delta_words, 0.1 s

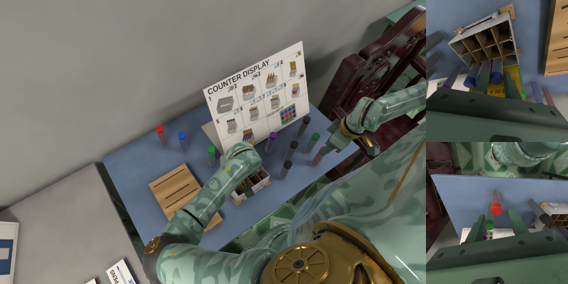R 365 752 426, -13 99 11, -65 0 -76, 50. L 65 782 368, 0 94 35, -100 0 -2, 29. Base. Camera 893, -1 86 51, 100 2 0

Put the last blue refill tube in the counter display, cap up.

R right 0 tipaway 0 L up 20 near 5 tipaway 0 B500500500
